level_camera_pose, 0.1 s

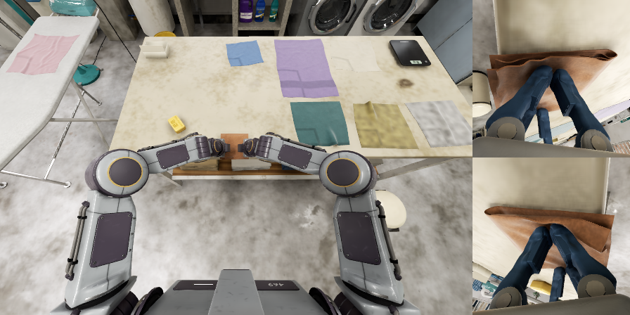R 35 642 297, -24 88 42, 0 43 -90, 0. L -52 641 296, 24 88 41, -1 -42 91, 0. Base. Head 0 69. Camera 1480, 0 93 36, 100 0 0
R509661324476588542500543410000 L487660324524588541499458591000 B500500500 E500500

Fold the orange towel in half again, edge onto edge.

R509661321476588541501543410000 L487661321524588541498458591000
